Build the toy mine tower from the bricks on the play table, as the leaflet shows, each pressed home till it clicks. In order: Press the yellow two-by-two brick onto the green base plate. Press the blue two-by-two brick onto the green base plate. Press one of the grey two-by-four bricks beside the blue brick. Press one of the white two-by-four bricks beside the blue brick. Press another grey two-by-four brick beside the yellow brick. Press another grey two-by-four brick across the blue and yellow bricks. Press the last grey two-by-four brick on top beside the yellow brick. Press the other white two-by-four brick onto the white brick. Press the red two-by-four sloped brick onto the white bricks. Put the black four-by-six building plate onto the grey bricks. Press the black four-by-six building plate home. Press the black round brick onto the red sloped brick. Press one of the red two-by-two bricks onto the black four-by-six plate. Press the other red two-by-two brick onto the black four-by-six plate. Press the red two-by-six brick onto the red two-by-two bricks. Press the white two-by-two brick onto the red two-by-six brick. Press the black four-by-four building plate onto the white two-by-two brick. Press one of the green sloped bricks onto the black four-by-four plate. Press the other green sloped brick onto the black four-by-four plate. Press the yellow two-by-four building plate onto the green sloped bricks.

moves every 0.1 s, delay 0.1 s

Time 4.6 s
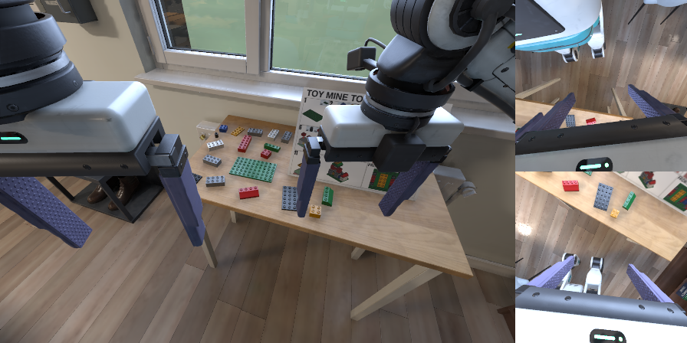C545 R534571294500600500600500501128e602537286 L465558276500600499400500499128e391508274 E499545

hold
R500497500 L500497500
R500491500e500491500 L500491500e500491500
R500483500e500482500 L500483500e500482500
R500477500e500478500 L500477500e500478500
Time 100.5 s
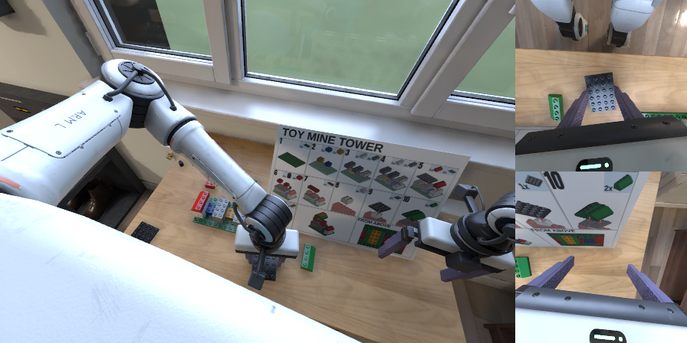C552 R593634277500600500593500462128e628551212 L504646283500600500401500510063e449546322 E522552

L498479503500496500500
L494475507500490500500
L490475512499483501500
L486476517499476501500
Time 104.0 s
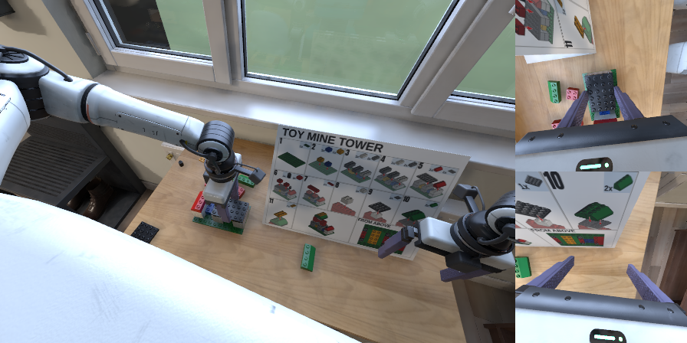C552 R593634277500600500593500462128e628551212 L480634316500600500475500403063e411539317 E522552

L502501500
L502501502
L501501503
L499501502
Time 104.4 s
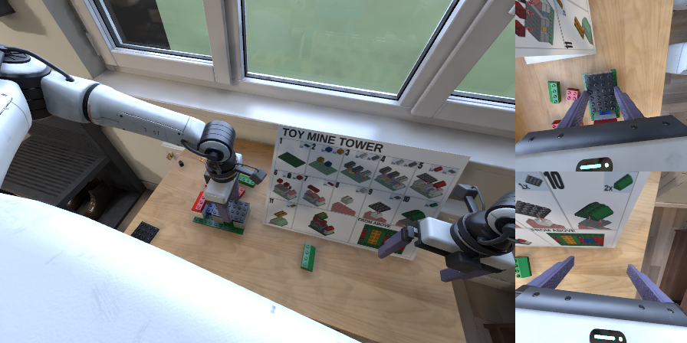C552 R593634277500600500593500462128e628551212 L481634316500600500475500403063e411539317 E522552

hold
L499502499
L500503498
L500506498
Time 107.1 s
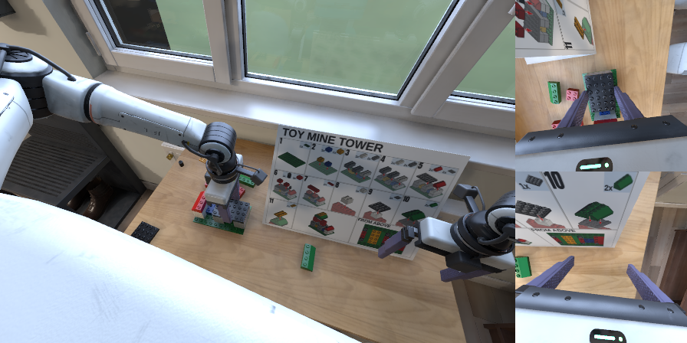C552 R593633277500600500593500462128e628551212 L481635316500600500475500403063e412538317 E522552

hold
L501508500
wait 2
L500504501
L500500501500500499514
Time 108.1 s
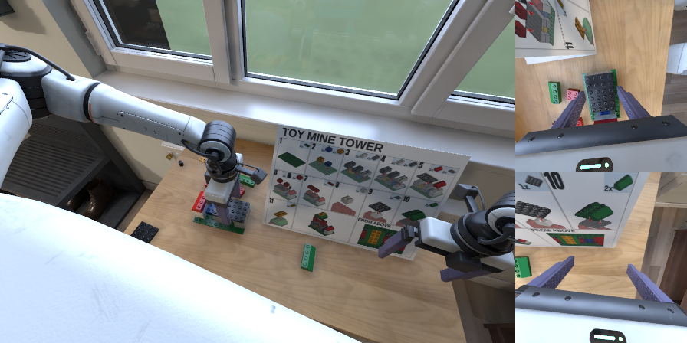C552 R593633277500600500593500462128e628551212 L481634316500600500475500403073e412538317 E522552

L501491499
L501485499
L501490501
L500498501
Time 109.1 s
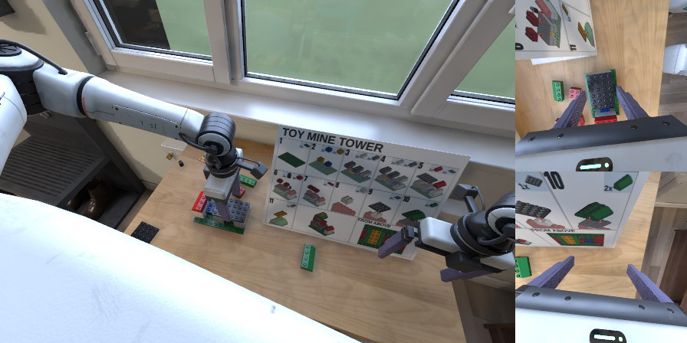C552 R593633277500600500593500462128e628551212 L482630316501600500475500403073e411537317 E522552

hold
hold
L500504500
L500511500
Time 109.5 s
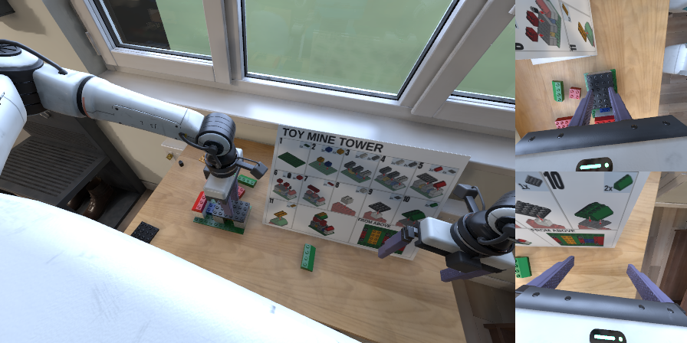C552 R593634277500600500593500462128e628551212 L482630316501600500475500403037e411537317 E522552

L500515500
L500517500
L500519501
hold
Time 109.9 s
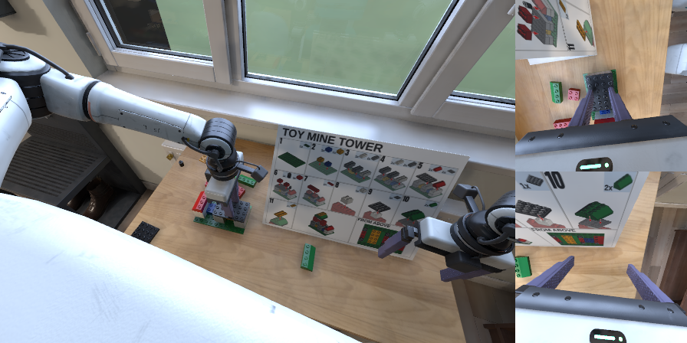C552 R593634278500600501593500462128e628551213 L482633317500600500475500403037e412538318 E522552

hold
hold
hold
L499519501
L499521501
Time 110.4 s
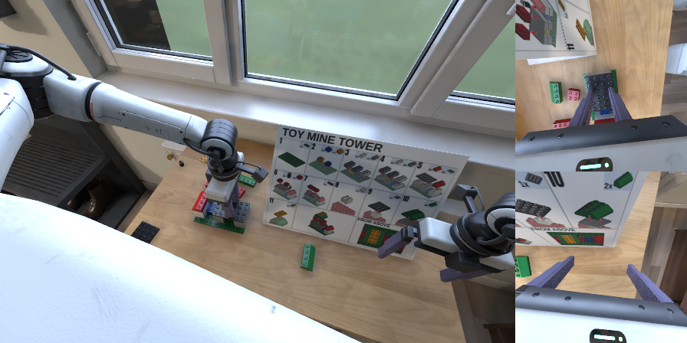C552 R593634278500600500593500462128e628551213 L482633317500600500475500403037e412539318 E522552

hold
hold
hold
L499510501
L499499501e497497499
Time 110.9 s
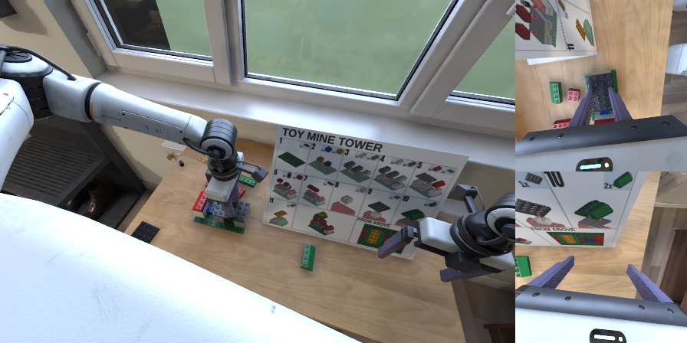C552 R593634278500600501593500462128e628551213 L482633317500600500475500403037e412539318 E522552

L499492502e496493499
L497485504500500499504e495489498
L489483511e488491494
L481485522500499500500e480492491
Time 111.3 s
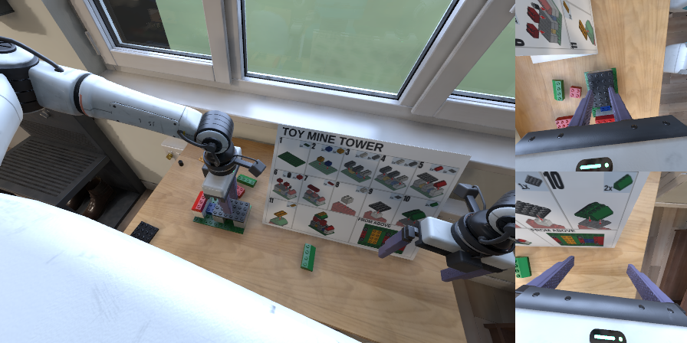C552 R593633277500600500593500462128e628551212 L480629318501600500475500403037e410536317 E522552

L473487530500498500500e476493487
L469487535500498500504e476494486
L467489536500497500497e478495486
L466494535
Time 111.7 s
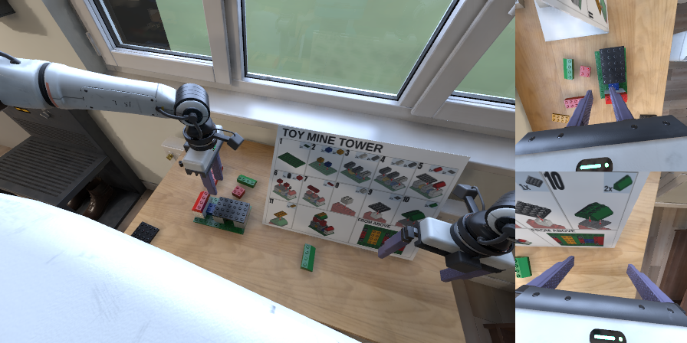C552 R593634277500600500593500462128e628551212 L468623332501600499478500403041e400533311 E522552

L466502533500498501500
L465509531500497501500
L464513531
L464514533501498500500
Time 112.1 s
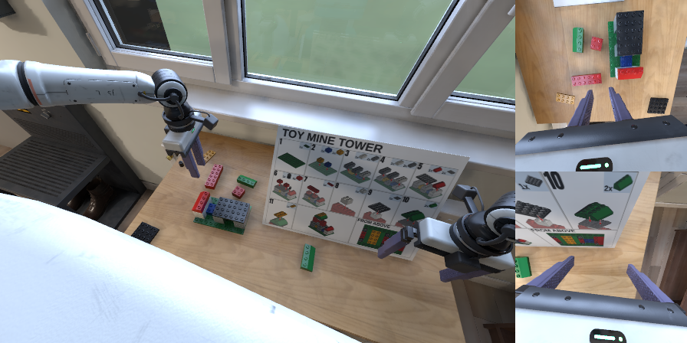C552 R593634277500600500593500462128e628551212 L452625347501600499481499402038e394534307 E522552

L465516534501497500500
L467517534
L470517531501498501500
L474516527501498501500e509504507
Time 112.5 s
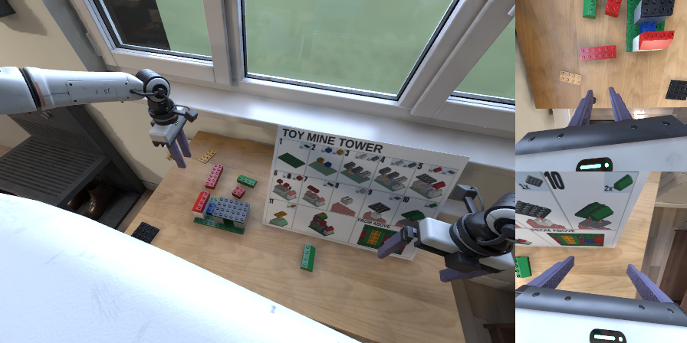C552 R593634277500600500593500462128e628551212 L437632361501600499484499401038e393537306 E522552

L481515520
L489514514501499500500
L495509506
L499503502
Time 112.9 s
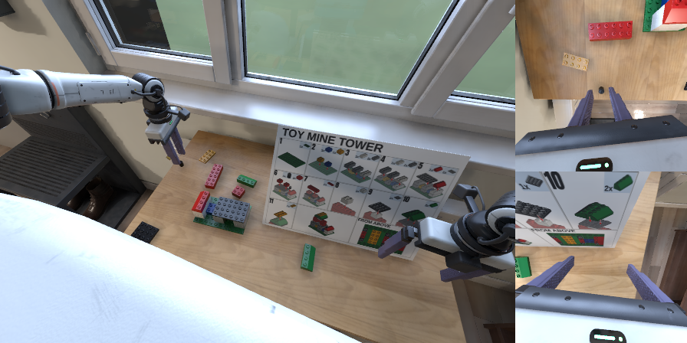C552 R593634277500600500593500462128e628551212 L430638369501600499486499401038e397539309 E522552

hold
hold
hold
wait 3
L499507499
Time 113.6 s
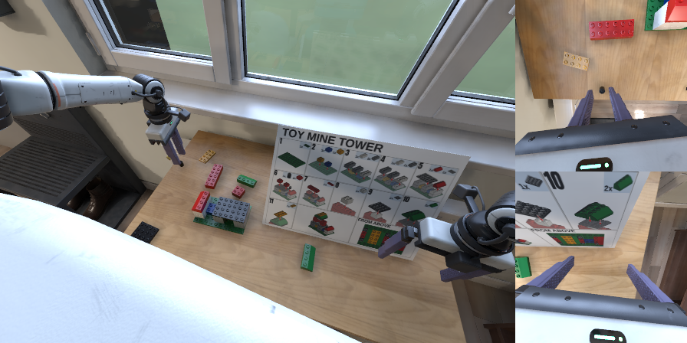C552 R593634277500600500593500462128e628551212 L430638370501600500486500401038e397539309 E522552

L498514498
L498516498
L499514500
L499508500
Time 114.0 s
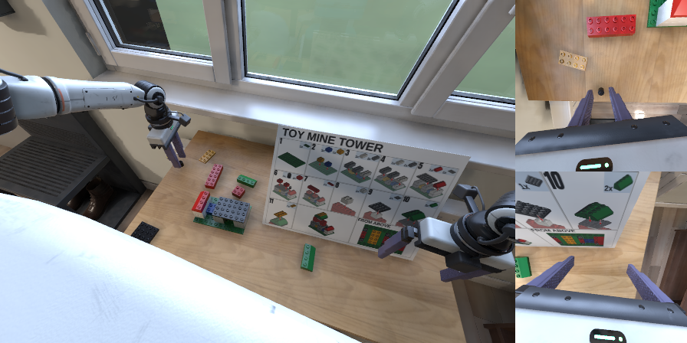C552 R593634277500600500593500462128e628551212 L429643369501600500487500401038e398541309 E522552

hold
L500500500
L500501500500500500469
hold
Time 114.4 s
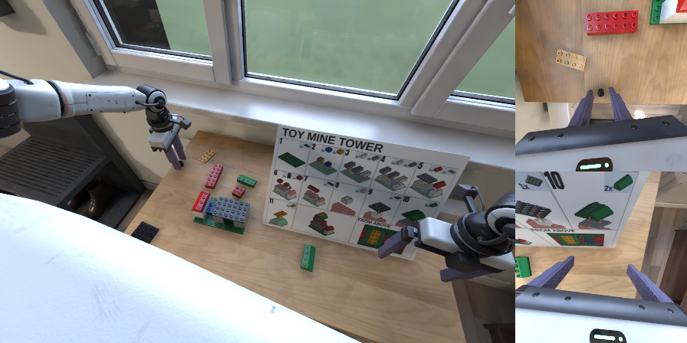C552 R593634277500600500593500462128e628551212 L429645369501600500486500401038e398542310 E522552

L500500500
hold
hold
hold
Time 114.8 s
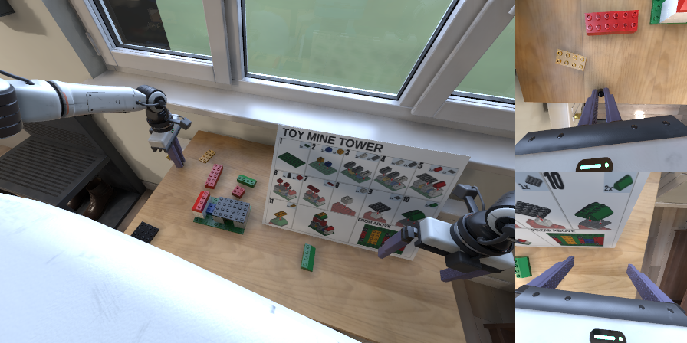C552 R593634277500600500593500462128e628551212 L429645369501600500486500401015e398542310 E522552

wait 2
L502488498
L505477494
L513474484500501500500
L521477474499503500500
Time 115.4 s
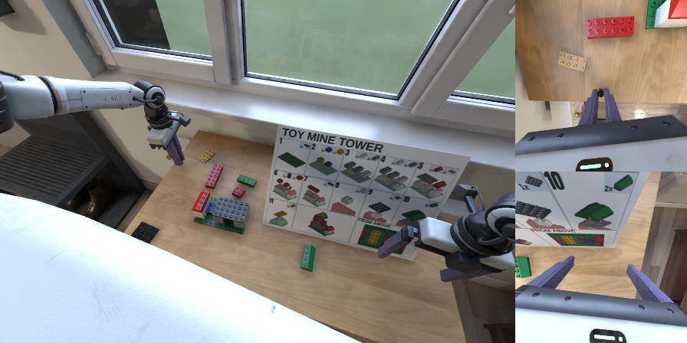C552 R593634277500600500593500462128e628551212 L430640368501600500486500401015e396540308 E522552

L528482465499503500500
L532486460499503500500
L532486458499504500500
L530486459499504500500e496493497
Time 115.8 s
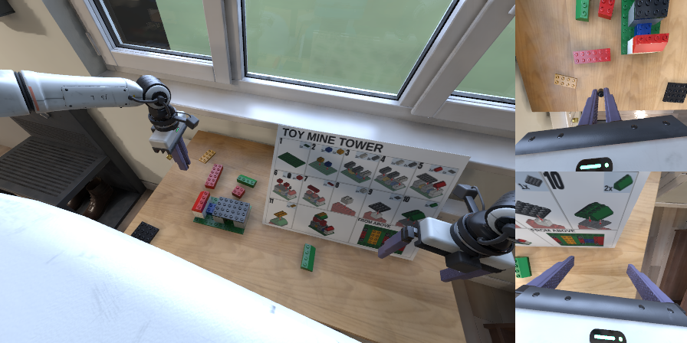C552 R593634277500600500593500462128e628551212 L442632353500600500482500402015e391536305 E522552

L530487460499503499500e499493500
L530488460499503499500e502496503
L526493467499503500500e506499504
L520499476499502500500e507500505
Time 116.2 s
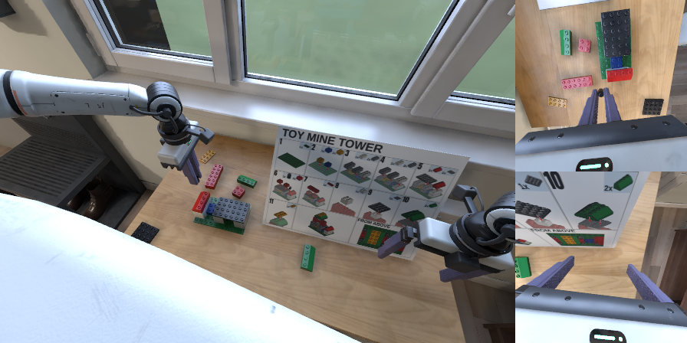C552 R593634277500600500593500462128e628551212 L455626335501600500477500403015e390534304 E522552

L511504486499501500500e505500505
L504507494
hold
hold
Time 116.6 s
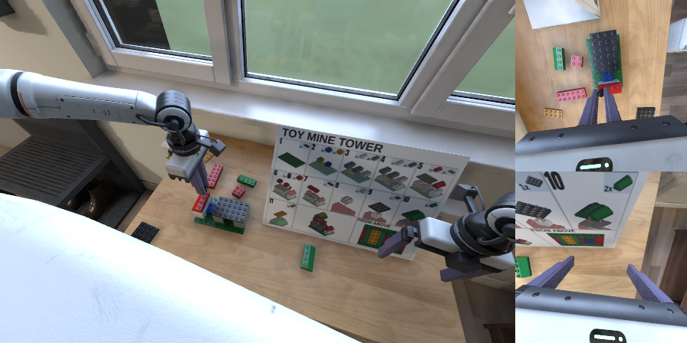C552 R593634277500600500593500462128e628551212 L460627328500600500475500403015e393534306 E522552

hold
L500502501
L500503502
hold
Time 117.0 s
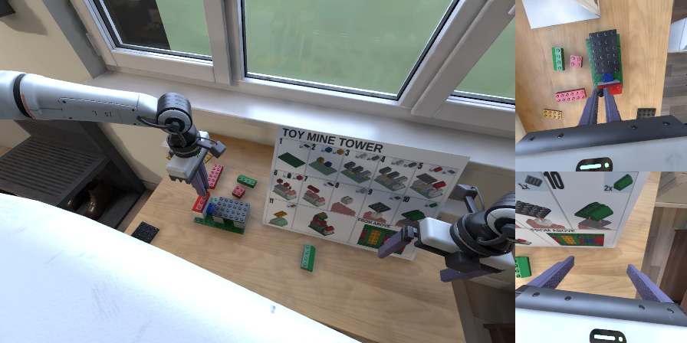C552 R593634277500600500593500462128e628551212 L460628328501600499475500403015e393534306 E522552

L500501500
hold
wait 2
L500502500
L500504500
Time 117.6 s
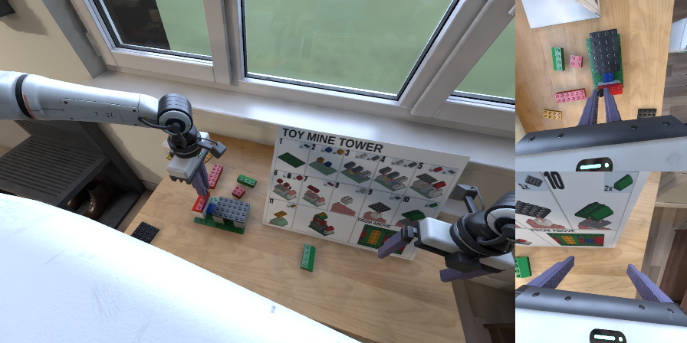C552 R593634277500600500593500462128e628551212 L460628328501600499475500403015e393535306 E522552

L500503502
L500501503
L499501501
L498501499
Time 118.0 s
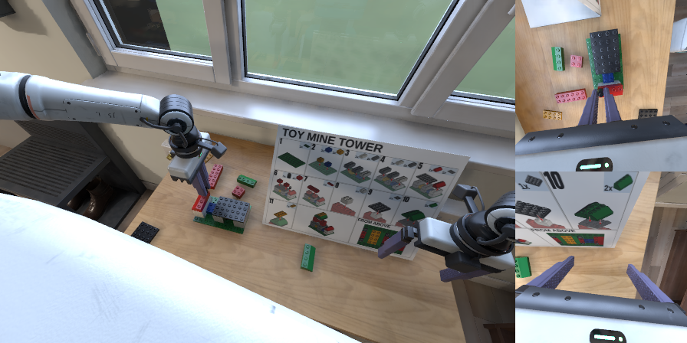C552 R593634277500600500593500462128e628551212 L461629329501600499475499403015e394535307 E522552

L499501498
L501501498
L502501500500501500500
L502501502
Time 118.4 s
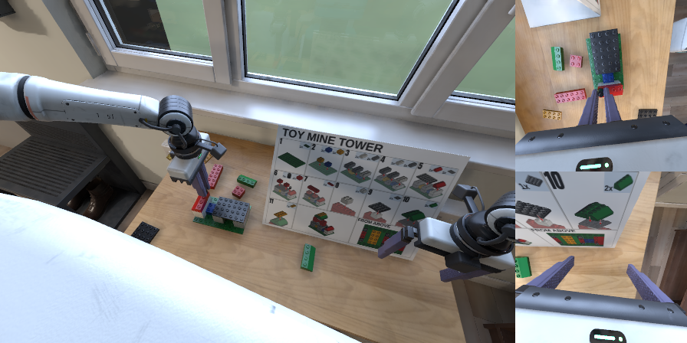C552 R593634277500600500593500462128e628551212 L461629328501600500475500403015e393535306 E522552

L501501503
L500501503
L499502501
L499503499
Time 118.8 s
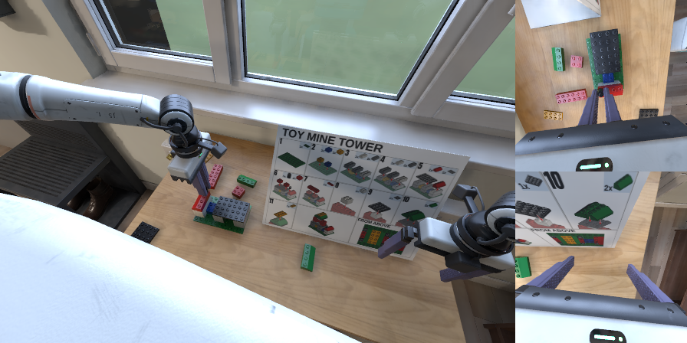C552 R593634277500600500593500462128e628551212 L461629329501600499474500403015e394535307 E522552

L500504499
L500505499
hold
L500505499
hold
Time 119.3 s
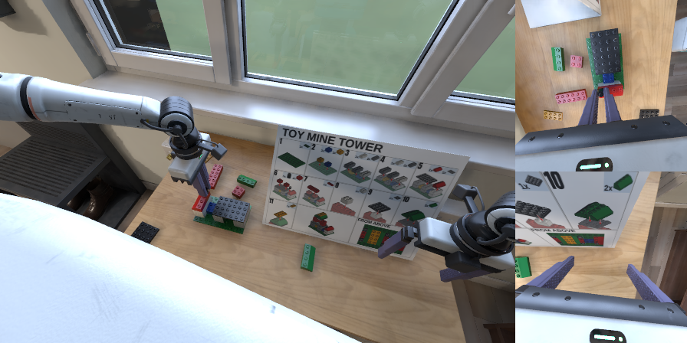C552 R593634277500600500593500462128e628551212 L461630329501600500474500403015e394535307 E522552

hold
hold
L499503499
L499502499500500500515
L499502499500500500511
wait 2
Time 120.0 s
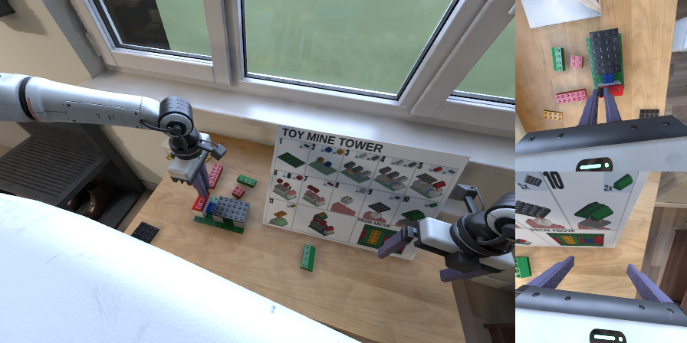C552 R593634277500600500593500462128e628551212 L461629329501600500474501403018e393535307 E522552

hold
hold
L501497500
L501488500
L502479501500499500500
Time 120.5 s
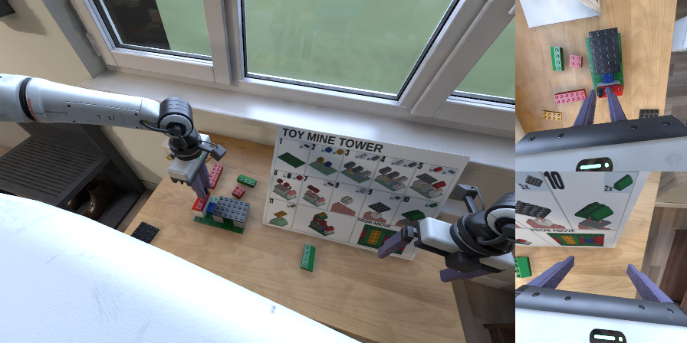C552 R593634277500600500593500462128e628551212 L461630328501600500474500403026e393535306 E522552

L504482502500495500500
L506491503499490500529
L511496506500482500500
L516498508500474500500
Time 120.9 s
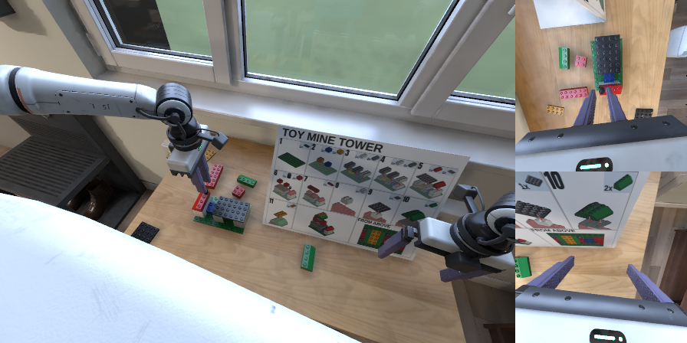C552 R593634277500600500593500462128e628551212 L462623329501600500482500402026e393533307 E522552

L519504508500471500500e520498513
L520509508500470500500
L519511508500470500500
L519513507500470500500
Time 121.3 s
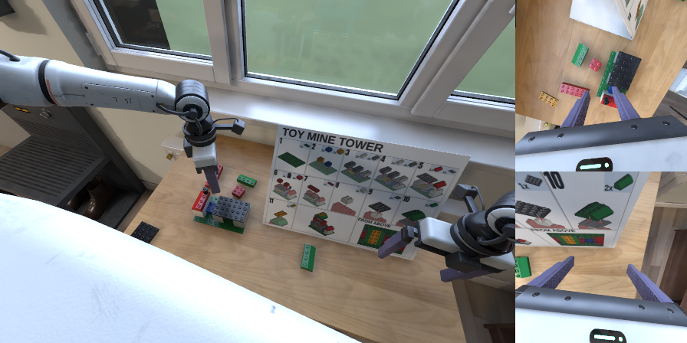C552 R593634277500600500593500462128e628551212 L470624333501600500525500403055e401533312 E522552

L519515508501469500500
L519516508501470500500
L518516507500472499500
L516517507500475499500
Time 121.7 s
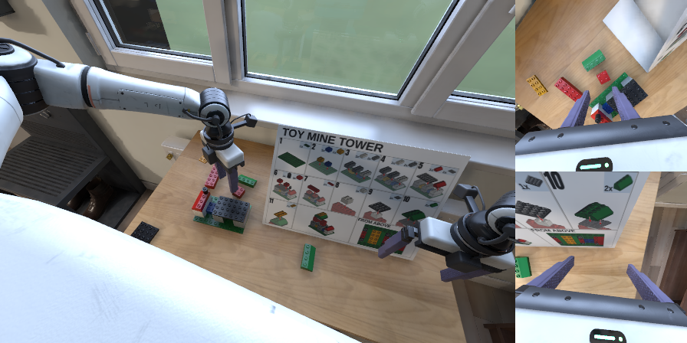C552 R593633277500600500593500462128e628551212 L478630336500600500566500425055e411537317 E522552

L511517505501483500500
L507515502501490500500
L504509500
L501503500500499500500
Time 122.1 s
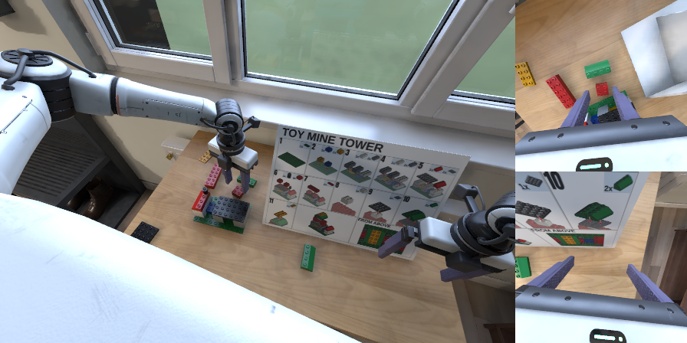C552 R593633277500600500593500462128e628551212 L484638338500600500584500446055e417541319 E522552

hold
hold
L500507500
L500514500e504502501
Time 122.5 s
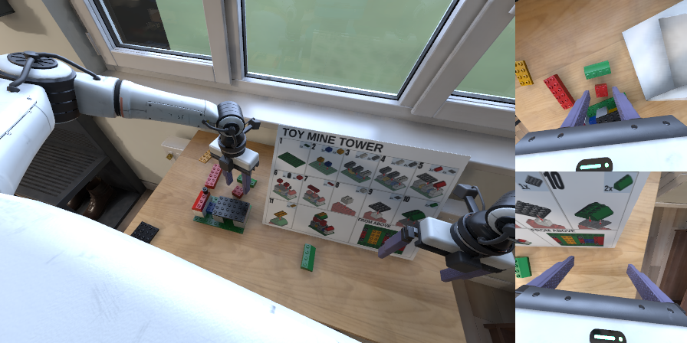C552 R593633277500600500593500462128e628551212 L484638338500600500585500447055e418542319 E522552

L500516500e505504501
L500513500
L500508500
hold
